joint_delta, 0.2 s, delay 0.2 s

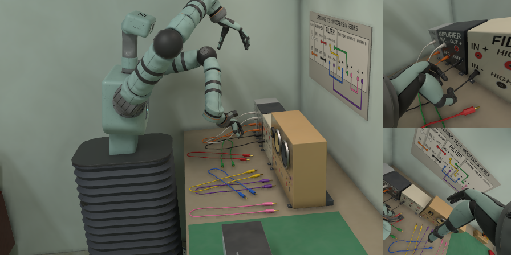R joints 141 69 -84 96 -109 110 -151, 456 -141 1305, -6 10 -99, 100 -7 -6, 81, tips 13 -10 103, 18 89 104, 3 90 105. L joints 113 19 -116 102 -143 103 -16, 496 40 879, 49 -14 -86, -27 -96 0, 11, tips 14 -23 91, 14 -56 91, 5 -36 62. Torso joints 228. Base. Camera 293 -1737 1562, -1 94 -33, 100 -2 -9

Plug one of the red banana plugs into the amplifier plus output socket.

L467438477505444473531501t500500500i500500500m500500500 B500500500
